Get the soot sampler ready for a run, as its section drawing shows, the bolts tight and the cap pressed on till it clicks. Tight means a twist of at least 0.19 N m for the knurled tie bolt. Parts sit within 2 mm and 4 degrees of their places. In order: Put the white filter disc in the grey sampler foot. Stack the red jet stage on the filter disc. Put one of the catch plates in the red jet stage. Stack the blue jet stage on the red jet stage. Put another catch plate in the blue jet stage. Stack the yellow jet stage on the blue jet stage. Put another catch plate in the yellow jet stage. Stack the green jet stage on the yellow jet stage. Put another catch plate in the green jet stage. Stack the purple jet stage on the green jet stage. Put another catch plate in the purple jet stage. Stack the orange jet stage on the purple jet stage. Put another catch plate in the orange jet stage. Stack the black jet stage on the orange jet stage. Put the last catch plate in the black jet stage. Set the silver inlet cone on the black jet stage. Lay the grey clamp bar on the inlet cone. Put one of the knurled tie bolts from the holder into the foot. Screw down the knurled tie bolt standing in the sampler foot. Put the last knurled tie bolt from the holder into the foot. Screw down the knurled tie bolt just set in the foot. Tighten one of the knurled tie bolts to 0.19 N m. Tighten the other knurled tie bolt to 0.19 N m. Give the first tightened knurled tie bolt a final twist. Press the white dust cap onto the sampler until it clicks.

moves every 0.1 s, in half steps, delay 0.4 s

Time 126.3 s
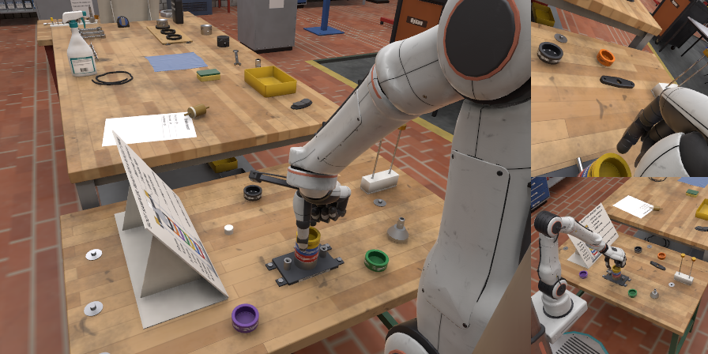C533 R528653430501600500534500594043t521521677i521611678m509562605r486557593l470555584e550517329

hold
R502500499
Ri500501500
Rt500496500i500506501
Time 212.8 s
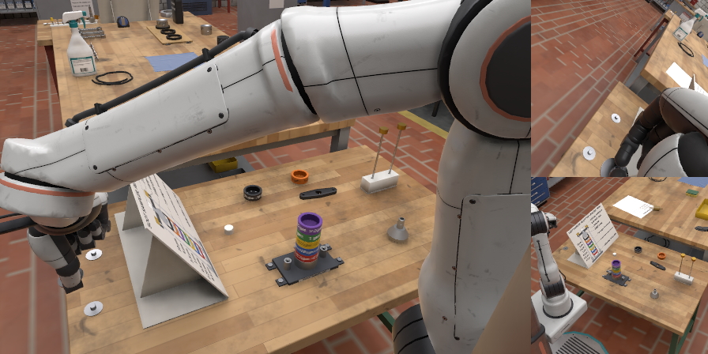C533 R425617359500600500450500586000t524552655i526579657m509562596r486558586l470557578e543517318

R578476555499520498500
R580492559501520497500
R582500562501520497500
R581502560502520499500
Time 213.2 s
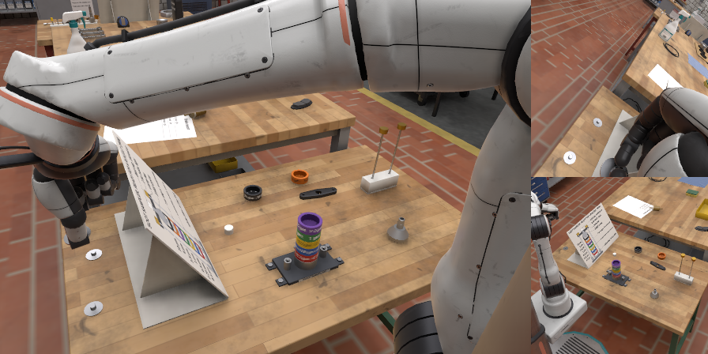C533 R432600365500600500455500589000t524552655i526579657m509562596r486558586l470557578e552516317

R580502559502520499500
R580502559503520496500
R580502559503520496500
R580504559501520497500
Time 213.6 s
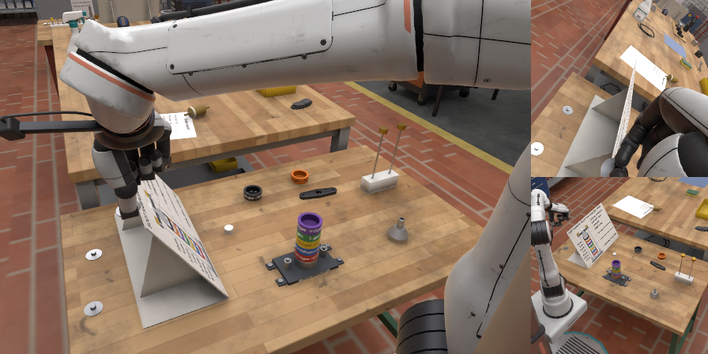C533 R449597377500600499469501595000t524552655i526579657m509562596r486558586l470557578e561516314

R582506558502520499500
R580510559504520498500
R581516556503520496500
R581522556501520497500
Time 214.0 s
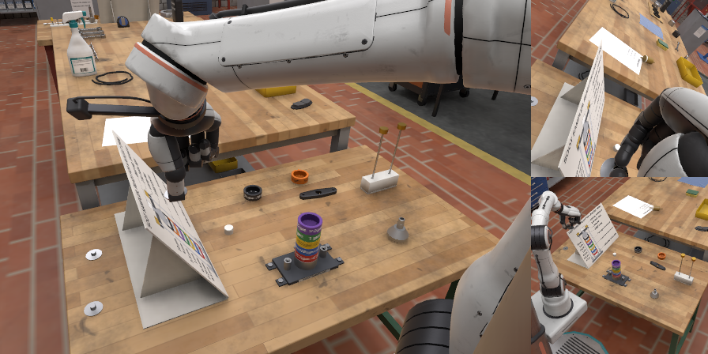C533 R466598389500600499482501598000t524552655i526579657m509562596r486558586l470557578e567517309

R579530552502520499500
R580536550504520498500
R578542546503518496500
R575550545503518496500
